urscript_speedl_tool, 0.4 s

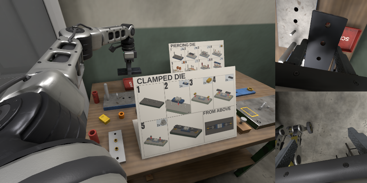R 493 151 -286, 0 100 0, 62 0 -79, 110. L -52 307 639, -1 100 0, -17 0 98, 56. Base. Head 52 36. Camera 462, 0 58 81, 100 0 0

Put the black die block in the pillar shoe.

speedl(in_tool([0.000, 0.000, 0.000, 0.00, 0.00, 0.00]), a=5) # right
rq_move(0) # right
speedl(in_tool([0.058, -0.167, 0.070, -0.01, -0.02, -0.02]), a=5) # left
rq_move(149) # left
set_base([0.000, 0.000, 0.000])
set_head([0.00, 0.00])
